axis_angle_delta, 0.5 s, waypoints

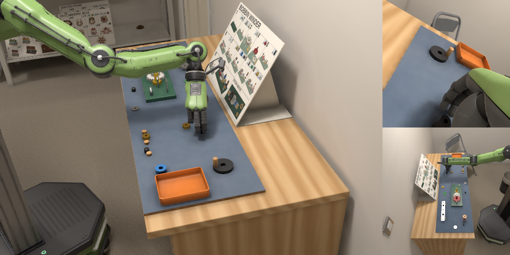R 410 -644 36, 0 0 -100, -69 -72 0, 33, tips 15 23 125, 24 71 125, 6 71 125, -10 41 66. Base. Camera -294 -1529 780, 50 67 -55, 77 -63 -6

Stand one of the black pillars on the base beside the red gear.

position: 0.0 0.0 0.0; gripper: 1.8; thumb: 0.0 0.9 0.0; index: 0.0 -0.6 0.0; middle: 0.0 -0.7 0.0; ring: 0.0 0.0 0.0
base: 0.0 0.0 0.0
